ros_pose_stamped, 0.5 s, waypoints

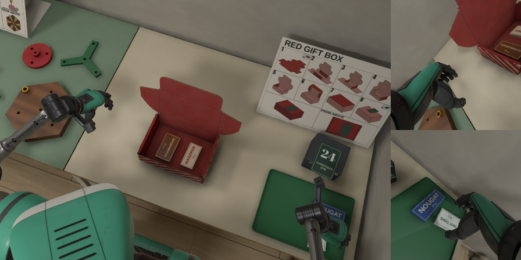R 395 -564 65, -1 1 -100, 8 -100 -1, 75, tips 15 2 125, 21 92 126, 4 92 126, -12 93 122, -28 93 108. L 486 230 132, 0 0 -100, -96 28 0, 62, tips 15 -9 125, 21 -85 126, 4 -86 125, -13 -86 122, -27 -88 109. Base. Camera 91 -219 1226, 38 12 -92, 34 -94 2
right_pose: {position: {x: 0.3954, y: -0.5640, z: 0.0652}, orientation: {x: -0.999, y: -0.041, z: 0.005, w: 0.003}}
right_gripper: {position: 0.0748}
right_thumb: {thumb_x: 0.0148, thumb_y: 0.0022, thumb_z: 0.1246}
right_index: {index_x: 0.0213, index_y: 0.0919, index_z: 0.1256}
right_middle: {middle_x: 0.0044, middle_y: 0.0922, middle_z: 0.1258}
right_ring: {ring_x: -0.0122, ring_y: 0.0930, ring_z: 0.1218}
right_little: {little_x: -0.0276, little_y: 0.0934, little_z: 0.1077}
left_pose: {position: {x: 0.4862, y: 0.2298, z: 0.1321}, orientation: {x: -0.602, y: 0.799, z: 0.000, w: 0.000}}
left_gripper: {position: 0.0619}
left_thumb: {thumb_x: 0.0150, thumb_y: -0.0086, thumb_z: 0.1246}
left_index: {index_x: 0.0210, index_y: -0.0855, index_z: 0.1257}
left_middle: {middle_x: 0.0043, middle_y: -0.0856, middle_z: 0.1249}
left_ring: {ring_x: -0.0128, ring_y: -0.0855, ring_z: 0.1219}
left_little: {little_x: -0.0272, little_y: -0.0879, little_z: 0.1091}
base: {forward: 0.0000, left: 0.0000, turn_left: 0.000}

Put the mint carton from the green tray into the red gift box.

right_pose: {position: {x: 0.3947, y: -0.5650, z: 0.0163}, orientation: {x: -0.999, y: -0.041, z: 0.005, w: 0.003}}
right_gripper: {position: 0.0765}
right_thumb: {thumb_x: 0.0149, thumb_y: 0.0012, thumb_z: 0.1246}
right_index: {index_x: 0.0212, index_y: 0.0926, index_z: 0.1256}
right_middle: {middle_x: 0.0045, middle_y: 0.0930, middle_z: 0.1257}
right_ring: {ring_x: -0.0122, ring_y: 0.0938, ring_z: 0.1217}
right_little: {little_x: -0.0275, little_y: 0.0944, little_z: 0.1075}
left_pose: {position: {x: 0.4864, y: 0.2297, z: 0.1321}, orientation: {x: -0.602, y: 0.799, z: 0.000, w: 0.000}}
left_gripper: {position: 0.0621}
left_thumb: {thumb_x: 0.0149, thumb_y: -0.0088, thumb_z: 0.1248}
left_index: {index_x: 0.0209, index_y: -0.0848, index_z: 0.1257}
left_middle: {middle_x: 0.0043, middle_y: -0.0859, middle_z: 0.1253}
left_ring: {ring_x: -0.0128, ring_y: -0.0857, ring_z: 0.1219}
left_little: {little_x: -0.0280, little_y: -0.0872, little_z: 0.1092}
